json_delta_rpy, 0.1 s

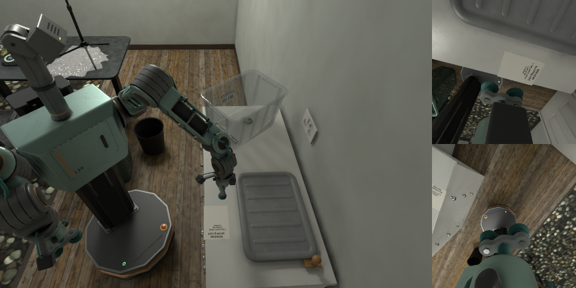R 450 -199 1250, 0 0 -100, 0 -100 0, 40. L 538 277 1002, 0 1 -100, 71 -70 -1, 40. Camera 841 -117 1853, -43 50 -76, 74 67 2

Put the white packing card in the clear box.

{"left": {"position": {"x": 6.3, "y": -13.7, "z": -17.1}, "rotation": {"roll": -0.2, "pitch": 0.0, "yaw": -0.4}}}
